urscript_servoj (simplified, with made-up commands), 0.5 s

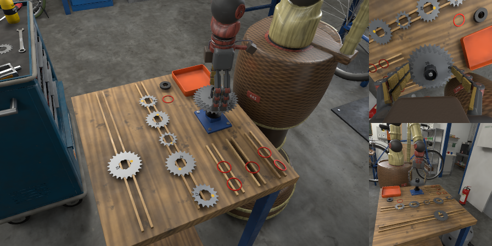R joints 1 -1 37 113 0 30 40, 441 -8 110, 0 0 -100, -66 -75 0, 117. Torso joints 255. Base. Camera 1000 391 668, -51 -48 -71, -71 71 3
servoj([0.0225, -0.0173, 0.6538, 1.9751, 0.0032, 0.5279, 0.6943])
rq_move(30)
set_torso([0.255])
set_base([0.000, 0.000, 0.0000])

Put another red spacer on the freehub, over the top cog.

servoj([0.0480, -0.0759, 0.5970, 1.9856, 0.0021, 0.6326, 0.6698])
